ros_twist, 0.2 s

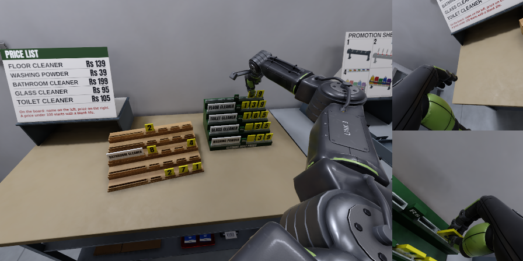R 522 -706 203, -11 -33 -94, 85 -52 8, 1, tips 15 38 125, 24 53 126, 6 55 125, -10 43 56, -22 41 51. L 450 275 335, 0 0 -100, -100 0 0, 96, tips 15 12 123, 21 -106 124, 4 -106 125, -13 -107 122, -28 -104 102. Base. Head -36 40. Camera 91 -51 569, 62 -45 -64, -59 -81 0

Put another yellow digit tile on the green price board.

right_twist: {linear: {x: -0.002, y: 0.001, z: 0.000}, angular: {x: 0.00, y: 0.00, z: 0.00}}
right_gripper: {position: 0.004}
right_thumb: {thumb_x: -0.005, thumb_y: -0.037, thumb_z: 0.006}
right_index: {index_x: 0.005, index_y: 0.030, index_z: 0.005}
right_middle: {middle_x: 0.000, middle_y: 0.025, middle_z: 0.005}
right_ring: {ring_x: 0.000, ring_y: 0.000, ring_z: 0.000}
right_little: {little_x: 0.000, little_y: 0.000, little_z: 0.000}
left_twist: {linear: {x: 0.000, y: 0.000, z: 0.000}, angular: {x: 0.00, y: 0.00, z: 0.00}}
left_gripper: {position: 0.096}
left_thumb: {thumb_x: 0.000, thumb_y: 0.000, thumb_z: 0.000}
left_index: {index_x: 0.000, index_y: 0.000, index_z: 0.000}
left_middle: {middle_x: 0.000, middle_y: 0.000, middle_z: 0.000}
left_ring: {ring_x: 0.000, ring_y: 0.000, ring_z: 0.000}
left_little: {little_x: 0.000, little_y: 0.000, little_z: 0.000}
cmd_vel: {linear: {x: 0.000, y: 0.000}, angular: {z: 0.00}}
head: {pan: 0.00, tilt: 0.00}
